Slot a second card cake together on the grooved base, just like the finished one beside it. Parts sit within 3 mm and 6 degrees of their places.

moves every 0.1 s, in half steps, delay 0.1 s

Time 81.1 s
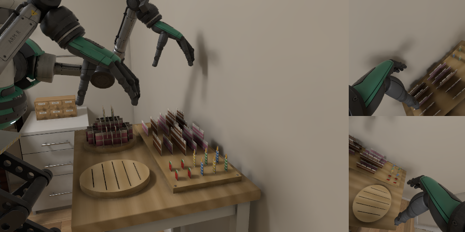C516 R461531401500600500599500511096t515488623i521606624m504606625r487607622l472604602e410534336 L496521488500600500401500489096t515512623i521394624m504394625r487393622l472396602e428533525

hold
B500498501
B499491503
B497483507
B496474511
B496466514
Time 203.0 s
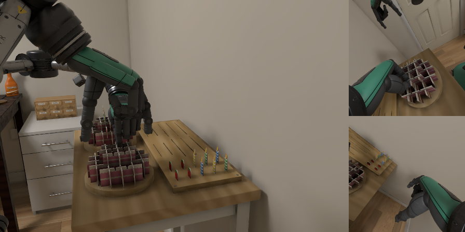C516 R477535360501600498595500531057t515496625i515591626m506544574r490540566l479539560e442532282 L461566425499599485458513590000t514459624i517449626m507456564r490458557l478459552e384521499

R525540594497502493500t500511500i500488500e547512579 L499412512501498496500t501503500i499494500m500500501r500500501l501500501
R524540596497502495500t500512500i500489500e541516586 L500408535499490487500t500506500i498490500m500501504r500501504l501501502
R522540598497502493500t500510500i500488500 L500418562496482481500m500500506r500501504l501502503
R522540600497502493500t500510500i500487500 L496436585496474474500t500503500m500500506r500500504l501501503
R522542598497502493500t500509500i501487500 L495454598497470470500t501501500m499500505r500499503l501501503
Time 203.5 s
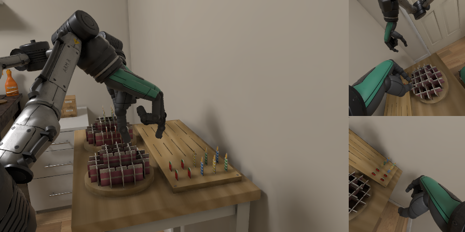C516 R484545385505600495596496529030t515513625i515574626m506544574r490540566l479539560e454535303 L462546432509598485453517587002t514466624i516442626m507456568r490459560l479460555e377515502

R524542596497502493500t500510500i500493500 L498466604497468469500r500500502
R526540597497502493500t500511500i500494500 L500470605496468466500r500500502l500500502
R525540594497504495500t500512500 L500472605496470466500m500500501l500500502
R521542591497504493500t500502499i501495499l500500499e501500582 L499474600497470469500r500500502
R519544576t500505498i501492497m500500497r500501498l500501498 L499476590498472473500r500501501
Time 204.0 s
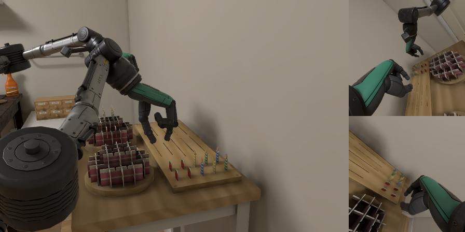C516 R490556410509599490596493527008t515529625i515560626m506544574r490540566l479539560e458537327 L463536459540591488439536570004t515467624i516439626m506456573r490458564l479461558e352518506

R515544557499500496500t500504500i500501500m501500500r500501500l500501500 L498480576498476475500r500501501
R509544533t500504500i500499500m500499500l501500500 L501484558499482479500
R505536515t500505499i500497499m500500498r500500498l501500498 L501488541499486485500r500501501
R503522503t500501500i500502500m500500501r500499501l500499500 L501492523
Rl500500501
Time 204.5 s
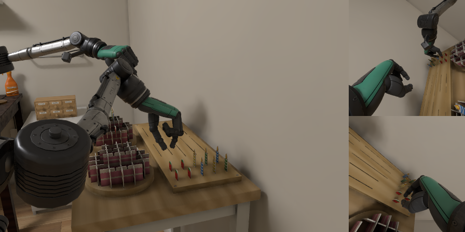C516 R494567423512599489596491526000t515535624i516555624m506543573r490541565l479539559e456539339 L464530478560580497435551557004t515467624i516439626m506456574r490459566l479461559e339519505

Rm500500502
L498500500
R500502500
R500514500
R500530498
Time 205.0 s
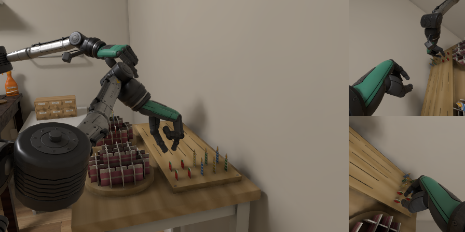C516 R494569423512599489596491526001t515535624i516559625m506544574r490540566l479539560e456540338 L463530479560580497435551556004t515467624i516439626m506456574r490460566l479461559e338519505

R501538496500502498500
R501538496
R500530498
R500522500
hold
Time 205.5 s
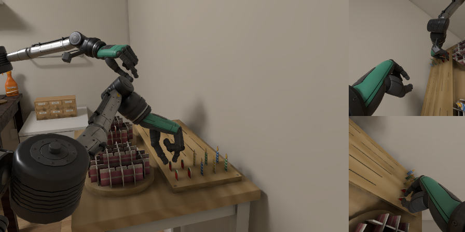C516 R494577423513599489596490525001t515535624i516559625m506544574r490540566l479539560e455544337 L463530479560580497435551556004t515467624i516439626m506456574r490460566l479461559e338519505

hold
hold
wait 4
Rt500505500i500497500
hold
Ri500497500
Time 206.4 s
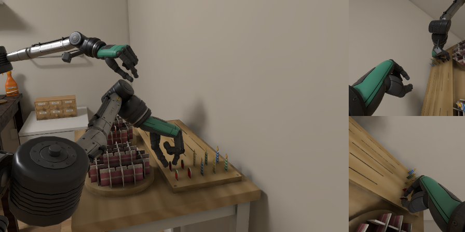C516 R494579423513599489596490525000t515536624i516558625m506543574r490540566l479539560e455545337 L463530479560580497435551556004t515467624i516439626m506456574r490460566l479461559e338519505

Rt499504500i500497500
Ri500497500
Rt500499500i501496500
R500496500t500502499i500499499
R500488498t501507498i501495498m500500498r500501498l500500498
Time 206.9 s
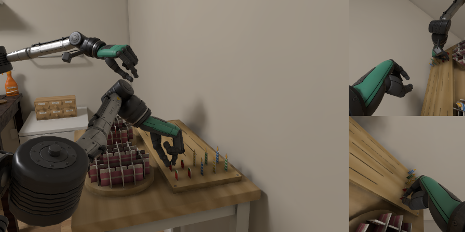C516 R494578423513599489596490525000t515540625i516554626m506543574r490540566l479539560e455545337 L463530479560580497435551556004t515467624i516439626m506456574r490460566l479461559e338519505

R500476500t501510497m500500497r500500497e507484497
R500462500t501508498i501495498m500500497r500500497l501500497
R491442502t501506498i501494498m500500497r500500497
R478420507i501493498m500500497r500500497l501501498
R458414513m500500497r500500497l500500498
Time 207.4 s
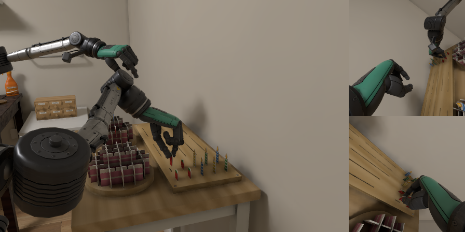C516 R494571423513599489596490525000t515542624i516555625m506544571r490540563l479539557e456541338 L463530479560580497435551556004t515467624i516439626m506456574r490460566l479461559e338519505

R436420520500502500500m500500497r500500497l500500498e503454530
R418430526e505432532 L500500500
R409438528500504502500i501494498m500500497r500501498l500501498e504418534
R403458526e498422534
R401482526500504502500e491430537
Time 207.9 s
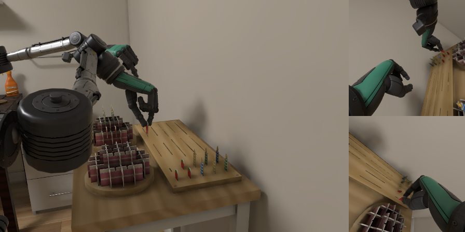C516 R476551428513599490597490524000t515541624i517554625m507544567r490540559l479540554e457526345 L463530479560580497435551556004t515467624i516439626m506456574r490460566l479461559e338519505

R421514520m500501499r500501499l500501499e491444529
R454550512e495466513
R485564505e498480501
R498554500e498488500
R500536498
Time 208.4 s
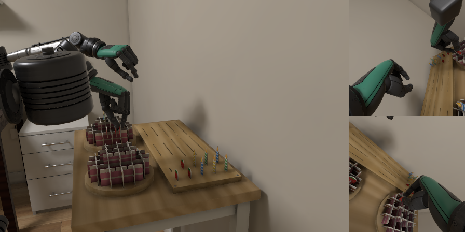C516 R460557433512599489597490522000t515541624i517554625m507545565r490542558l478541552e456514351 L463530479560580497435551556004t515467624i516439626m506456574r490460566l479461559e338519505

R500516500
R500504500
hold
hold
R499504498502498499500t501505498i501496498r499501500
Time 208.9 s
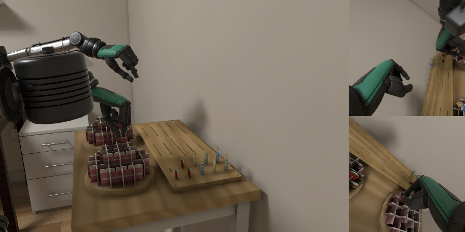C516 R460561433512599489597491522000t515541624i517554625m507545565r490542558l478541552e456514350 L463530479560580497435551556004t515467624i516439626m506456574r490460566l479461559e338519505

R497508495503494497500t501504499m500500501l500500501
R497512495i500497499m500499502r500500501
R498512500t501503499i500497499m500499502r500499502l501499502
R500512502i500497499m500499502
R500512500t500502499i500497499m500500502r500500502l501499502
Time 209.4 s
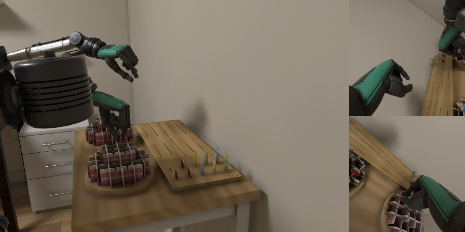C516 R460564432514599491596489524000t515541624i516555625m507544567r490541559l479541554e456515349 L463530479560580497435551556004t515467624i516439626m506456574r490460566l479461559e338519505

R500514500m500500502
R500514500r500500501
R500512500i500498499m500500501
R498508500i500499500r500500501l500500501
R498504500m500500501
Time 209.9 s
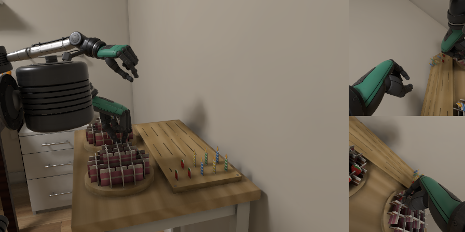C516 R460568432514599491596489524000t515541624i516554625m507544569r490541561l479540555e456517349 L463530479560580497435551556004t515467624i516439626m506456574r490460566l479461559e338519505

hold
hold
Rt500502500
Rt500501500i500499500
Rt500499500i500501500
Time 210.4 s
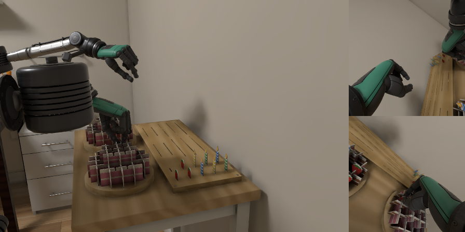C516 R460568432514599491596489524000t515540624i516555626m507544570r490541562l479540556e456517349 L463530479560580497435551556004t515467624i516439626m506456574r490460566l479461559e338519505

Ri500502500
Rt500498500i500502500
Rt500497500i499503500
Rt500497500m500500501r500500501l500500501
Rt501497500i500502500m500500502r500500502l500500502
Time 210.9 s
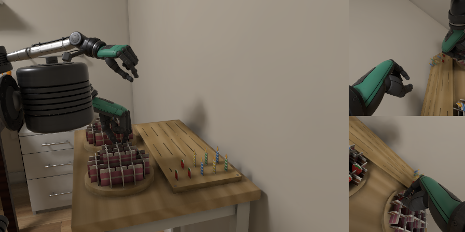C516 R460568432514599491596489524000t515538624i516558626m507544570r490541562l479540556e456517349 L463530479560580497435551556004t515467624i516439626m506456574r490460566l479461559e338519505

Rm500500502l500499502
Rt500498500m500500502r500500502
Rm500500502l500500501
Rl500500501
Rm500500501r500499501
hold
Rr500499501
hold
R500494498
R500488498
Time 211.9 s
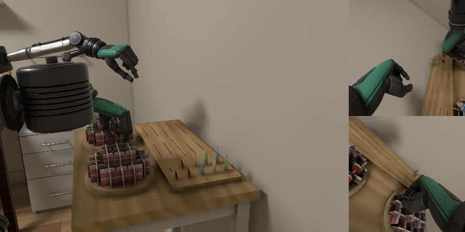C516 R460568432514599491596489524002t515535624i516559626m507544574r490540566l478539559e456517349 L463530479560580497435551556004t515467624i516439626m506456574r490460566l479461559e338519505

R500474500
R502460499
R517448490
R538446478e506468466
R562472463
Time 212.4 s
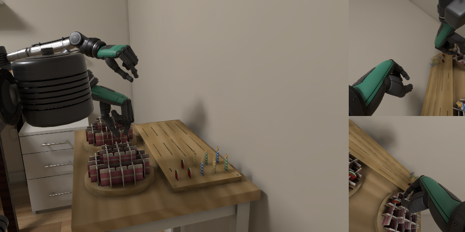C516 R462559431514599491596489524002t515535624i516559626m507544574r490540566l478539559e457514348 L463530479560580497435551556004t515467624i516439626m506456574r490460566l479461559e338519505

R580502455500498502500
R588522449
R590524449
R588524449498500500500
R584528450e502510449
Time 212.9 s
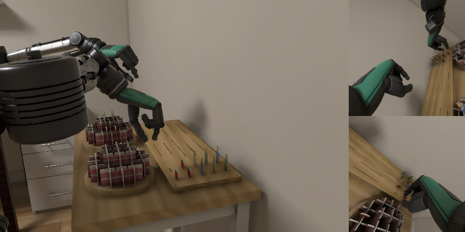C516 R484560419512599490596490525002t515535624i516559626m507544574r490540566l478539559e459514333 L464530479560580497435551556004t515467624i516439626m506456574r490460566l479461559e338519505

R572540457
R555550466
R531556481500498500500
R510556492
R502544499
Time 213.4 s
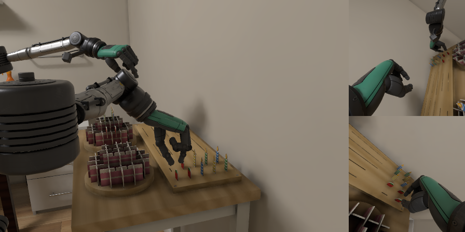C516 R498572410512599490596491526002t515535624i516559626m507544574r490540566l478539559e459519323 L464530479560580497435551556004t515467624i516439626m506456574r490460566l479461559e338519505

R500530500
R500516502
hold
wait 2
Rt500504500i500495500
hold
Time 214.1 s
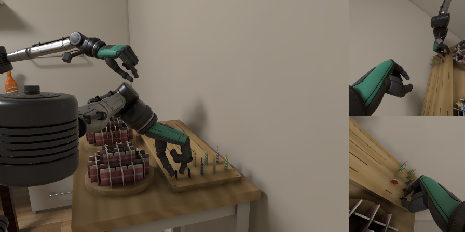C516 R498578410512599490596491526002t515535624i516559626m507544574r490540566l478539559e459523324 L463530479560580497435551556004t515467624i516439626m506456574r490460566l479461559e338519505

Rt500504500i500494500
Rt500504500i501495499
R500496500t500504500
R500488500t500501499e501488504
R500476500t501505498i501493498m500500499r500500499l501500499
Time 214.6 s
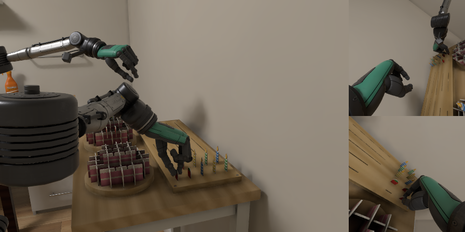C516 R498578410513599490596491526000t515539625i517553626m507544574r490540566l478539559e459523324 L463530479560580497435551556004t515467624i516439626m506456574r490460566l479461559e338519505

R498460500t501507497i501491497m500500497r500500497l501500497
R493440503
R479420509i501493498m500500497r500500497l501500497
R457416518500502500500m500500497r500500497l500500498e498460516
R431424529m500500497l500500498e498460533
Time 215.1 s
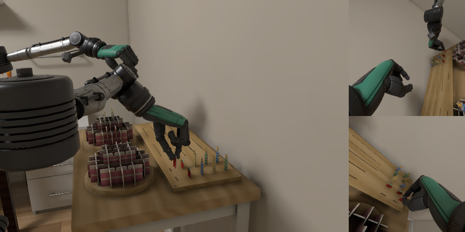C516 R497566411513599490596490526000t515539624i517552626m507544571r490540563l479539556e459517324 L464530479560580497435551556004t515467624i516439626m506456574r490460566l479461559e338519505

R413440539m500500497r500500497l500501498e497466538
R404452541500502502500
R404456543m500500497r500501498l500501498
R402462542
R402476542500502500500e485464562
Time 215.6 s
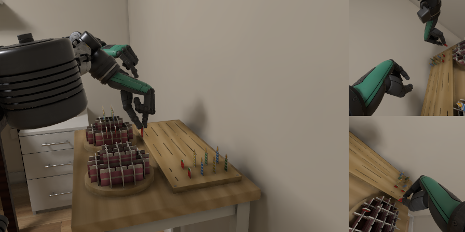C516 R475550420512599490596490524000t515539624i517551626m507544566r490540559l479540553e458509334 L463530479560580497435551556004t515467624i516439626m506456574r490460566l479461559e338519505

R404498541i501494498m500501499r499501499l500501500e477446560
R424528533e480462551
R456556520e490496535
R484566507e500520518
R498556501501500502500e505526505
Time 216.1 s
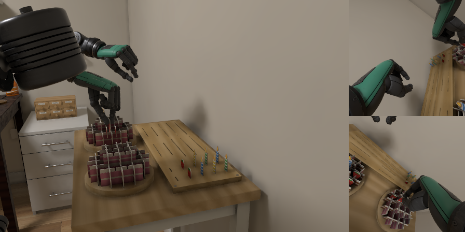C516 R454553430513599490597490524000t515539624i517552626m507545564r490541558l478541552e454502348 L463530479560580497435551556004t515467624i516439626m506456574r490460566l479461559e338519505

R500536500e503518503
R498516500
R498502500
hold
hold
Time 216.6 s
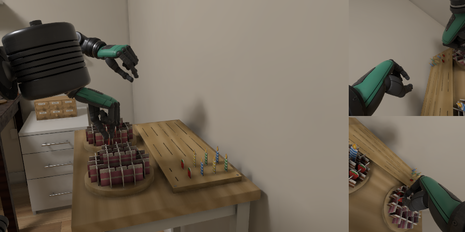C516 R453561430512599490597491523000t515539624i517552626m507545564r490541558l478541552e455505349 L463530479560580497435551556004t515467624i516439626m506456574r490460566l479461559e338519505

R502506499501500494500t502505498i501495498m500500501r500501500
R500510498503500486500t502505499i501496499
R499512498t501504499m500499502r500500501l501499501
R498512500i500497499m500499502r500499502l501499502
R500514500t501503499m500499503
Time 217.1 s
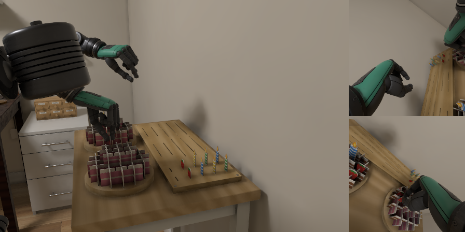C516 R454563430518598492596485523000t515539624i517552626m507545565r490542558l478541553e455506350 L463530479560580497435551556004t515467624i516439626m506456574r490460566l479461559e338519505

R500514500r500500502
R500514500l500500501
R500512500i500499500m500500501
R500510500r500500501l500499501
R500508500m500500501
